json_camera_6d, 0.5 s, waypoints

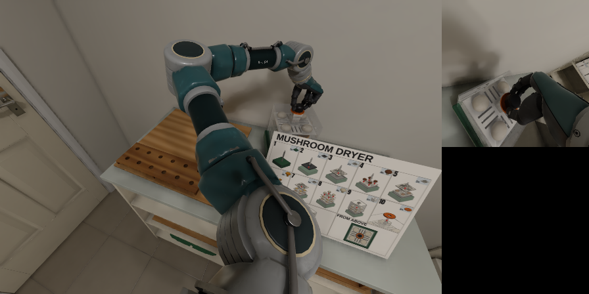R 304 -158 665, -1 71 71, 93 -25 25, 28, tips 15 25 124, 24 68 126, 6 69 125, -10 41 58, -21 41 52. Base. Head -68 45. Camera 613, 0 -70 -71
{"arm": {"position": [0.304, -0.158, 0.665], "rotation": [-0.355, -0.661, 0.661, 0.935, -0.247, 0.255], "gripper": 0.028, "thumb": [0.015, 0.025, 0.124], "index": [0.024, 0.068, 0.126], "middle": [0.006, 0.069, 0.125], "ring": [-0.010, 0.041, 0.058], "little": [-0.021, 0.041, 0.052]}, "base": [0.000, 0.000, 0.000], "head": [-1.186, 0.785]}

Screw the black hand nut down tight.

{"arm": {"position": [0.306, -0.159, 0.665], "rotation": [0.481, -0.618, 0.622, 0.877, 0.344, -0.336], "gripper": 0.015, "thumb": [0.015, 0.028, 0.124], "index": [0.024, 0.066, 0.125], "middle": [0.006, 0.067, 0.125], "ring": [-0.009, 0.042, 0.057], "little": [-0.021, 0.041, 0.051]}, "base": [0.000, 0.000, 0.000], "head": [-1.186, 0.785]}
